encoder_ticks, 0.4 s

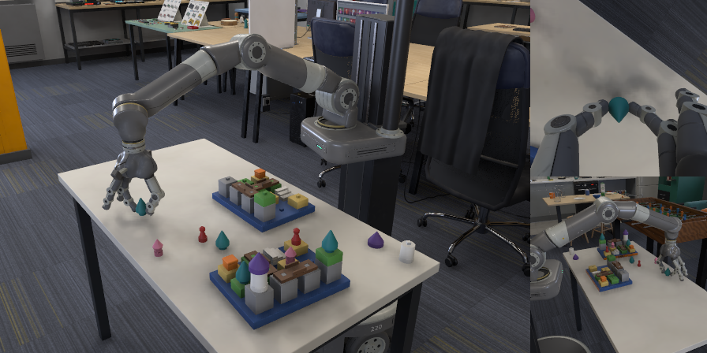R joints -9 58 8 56 -29 78 37, 765 158 42, 0 0 -100, 73 -69 0, 30, tips 0 -28 176, 30 101 174, 0 26 178, -30 99 175. Torso joints 630. Base. Camera 854 1399 684, -32 -85 -42, -94 35 0
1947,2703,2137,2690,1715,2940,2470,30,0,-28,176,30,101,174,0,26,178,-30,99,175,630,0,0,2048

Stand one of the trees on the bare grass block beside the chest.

1951,2661,2146,2683,1689,3004,2447,15,0,-17,173,30,98,175,0,9,172,-30,98,175,630,0,0,2048
